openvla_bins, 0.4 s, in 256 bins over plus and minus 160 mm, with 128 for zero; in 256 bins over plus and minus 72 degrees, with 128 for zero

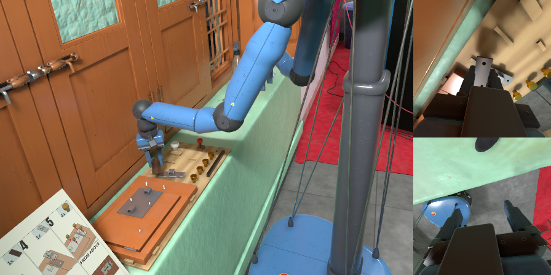R 292 -260 1833, 9 88 47, 47 -45 76, 94. L -191 93 1407, 13 85 52, 99 -17 3, 31. Base. Camera 791, -9 -88 -47

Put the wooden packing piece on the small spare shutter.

128 128 128 128 128 128 255 125 150 79 116 65 95 0 128 128 128
